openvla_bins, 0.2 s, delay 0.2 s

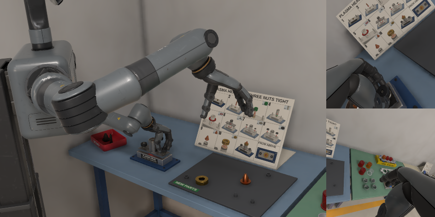R 171 8 1114, 6 93 36, 98 -12 13, 96, tips 17 -13 122, 29 106 123, 6 107 125, -18 107 121. L 2 173 1752, 7 93 36, -70 30 -65, 21, tips 17 -27 123, 25 -66 125, 6 -63 125, -14 -43 56. Camera 853, -7 -93 -35

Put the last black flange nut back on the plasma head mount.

128 128 128 128 128 128 255 128 128 128 128 128 128 128 128 128 128 128 128 127 128 128 131 159 140 16 128 128 128 128 128 128 128 128 128 128 128 128
